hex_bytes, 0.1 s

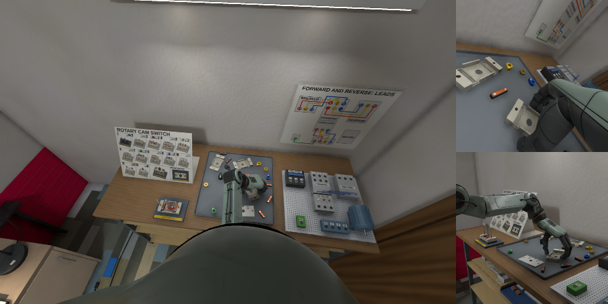R 126 940 466, -1 100 -1, 93 1 37, 73, tips 19 10 149, 27 102 150, 5 102 150, -16 102 145. Base. Camera 953, 0 79 61, 100 0 0

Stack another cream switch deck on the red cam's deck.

8057FD8048008008006BB8008008008008178008008008008007F4800800800800
